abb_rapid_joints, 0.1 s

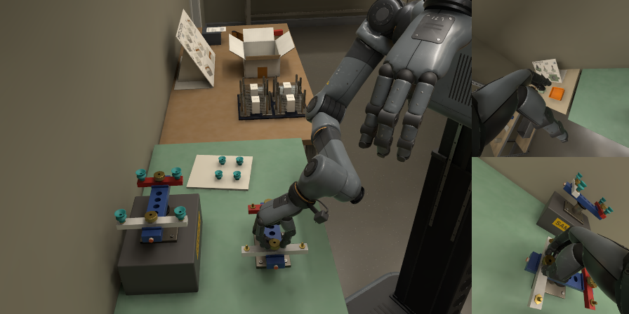R joints 29 17 -52 92 -3 -98 94, 557 -61 113, -1 3 -100, 77 -63 -2, 19, tips 17 28 123, 25 64 124, 6 63 124, -13 42 57. L joints 112 79 -77 90 -93 90 -129, 573 217 589, 0 1 -100, -95 -31 0, 96, tips 17 13 122, 29 -106 123, 6 -107 125, -18 -107 121. Torso joints 815. Base. Camera 982 519 875, -40 -71 -58, -85 52 -4
T_ROB_R: MoveAbsJ [28.8,16.6,-52.3,92.0,-3.1,-97.9,94.4], vmax, fine, tool0;
T_ROB_R: g_MoveTo 19.3;
T_ROB_R: Set_thumb [17.2,28.1,123.0];
T_ROB_R: Set_index [25.1,64.4,123.9];
T_ROB_R: Set_middle [5.6,63.3,123.6];
T_ROB_R: Set_ring [-13.5,42.0,57.3];
T_ROB_L: MoveAbsJ [111.9,79.1,-76.6,89.7,-93.5,90.3,-128.7], vmax, fine, tool0;
T_ROB_L: g_MoveTo 96.0;
T_ROB_L: Set_thumb [16.9,12.6,122.0];
T_ROB_L: Set_index [29.1,-106.0,123.5];
T_ROB_L: Set_middle [5.6,-106.9,124.6];
T_ROB_L: Set_ring [-18.0,-107.0,121.0];
Set_torso [815.1];
Set_base [0.0,0.0,0.0];

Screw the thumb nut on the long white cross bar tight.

T_ROB_R: MoveAbsJ [30.1,14.1,-52.2,89.0,-3.5,-102.4,100.3], vmax, fine, tool0;
T_ROB_R: g_MoveTo 4.2;
T_ROB_R: Set_thumb [19.2,44.6,118.0];
T_ROB_R: Set_index [24.2,55.1,121.5];
T_ROB_R: Set_middle [5.6,55.5,120.4];
T_ROB_R: Set_ring [-13.3,41.6,57.5];
T_ROB_L: MoveAbsJ [112.0,79.1,-76.6,89.8,-93.4,90.4,-128.5], vmax, fine, tool0;
